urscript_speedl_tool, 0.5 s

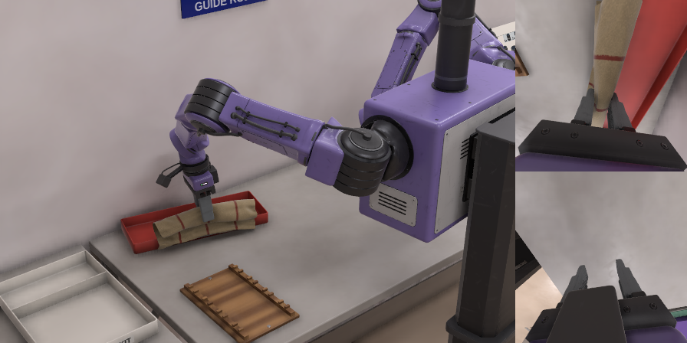R 260 918 1600, 0 100 -1, -51 1 86, 54. L -147 950 1609, 12 99 6, -39 -1 92, 27. Base. Camera 1815, -1 46 89, 100 2 0

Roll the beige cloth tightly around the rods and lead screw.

speedl(in_tool([0.000, 0.000, 0.000, 0.00, 0.00, 0.00]), a=5) # right
rq_move(108) # right
speedl(in_tool([0.000, 0.005, 0.001, 0.00, 0.00, 0.00]), a=5) # left
rq_move(200) # left
set_base([0.000, 0.000, 0.000])
